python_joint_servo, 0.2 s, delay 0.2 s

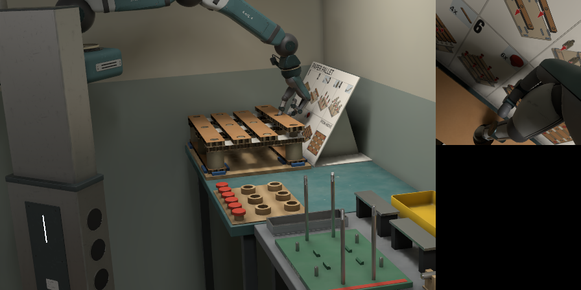R joints 45 76 52 42 6, 536 -447 111, -27 36 -89, 57 -68 -45, 8, tips 19 18 127, 20 43 114, 5 40 64. Torso joints 868. Base. Camera -1341 -1272 563, 83 49 -25, 49 -87 -6
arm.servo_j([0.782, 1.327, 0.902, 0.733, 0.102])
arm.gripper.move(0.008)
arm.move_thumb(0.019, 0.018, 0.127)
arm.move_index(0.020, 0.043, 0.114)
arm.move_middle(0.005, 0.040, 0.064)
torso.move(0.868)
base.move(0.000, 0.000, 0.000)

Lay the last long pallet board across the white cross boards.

arm.servo_j([0.783, 1.343, 0.889, 0.729, 0.102])
arm.gripper.move(0.000)
arm.move_thumb(0.020, 0.021, 0.127)
arm.move_index(0.020, 0.040, 0.113)
